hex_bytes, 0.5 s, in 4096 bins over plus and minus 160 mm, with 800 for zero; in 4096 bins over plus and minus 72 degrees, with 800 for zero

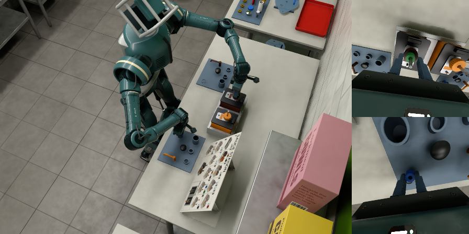R 0 1644 868, 0 100 0, -40 0 -92, 23. L 315 1498 1051, 0 100 0, -41 0 -91, 37. Base. Camera 1679, -1 86 51, 100 2 0

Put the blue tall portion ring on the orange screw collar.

8A478F3F6800800800FFF6A066455D8008008008A7800800800
